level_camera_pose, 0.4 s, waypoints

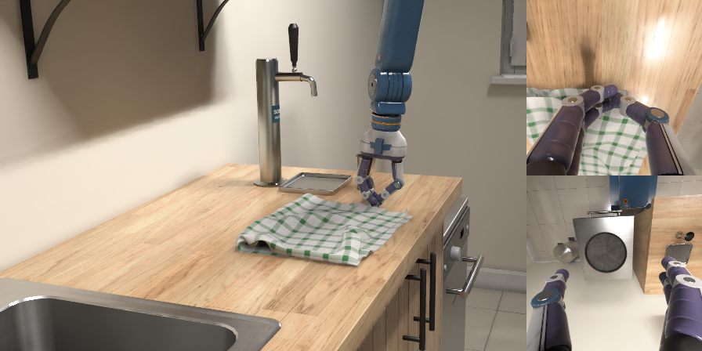R 375 6 1960, 0 100 0, -41 0 -91, 126, tips 0 -75 146, 12 74 147, -12 74 147. L 221 407 1455, -9 99 5, 91 10 -40, 0, tips 0 3 143, 12 -3 145, -12 -5 145. Camera 1340, -1 23 97, 100 4 0
R594502740500600500459500409126t500500500i500500500m500500500 L555602614491599505591510460000t500500500i500500500m500500500

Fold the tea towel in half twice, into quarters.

L555599614491599505591510460000t500493497i500506498m500506497
